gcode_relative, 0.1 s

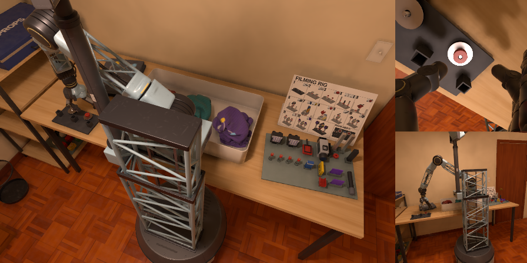R 196 656 98, 1 0 -100, 58 -82 1, 67, tips 0 -32 176, 30 97 177, 0 57 180, -30 99 175. Base. Camera -507 -310 1181, 57 22 -79, 36 -93 0

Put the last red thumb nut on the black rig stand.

G91 G1 X0.0 Y0.0 Z0.0 A0.0 B0.0 C0.0 S72.3
M100 (index) 0.0 -2.0 0.9
M100 (middle) 0.0 1.8 -0.5
M100 (ring) 0.0 -2.0 0.9
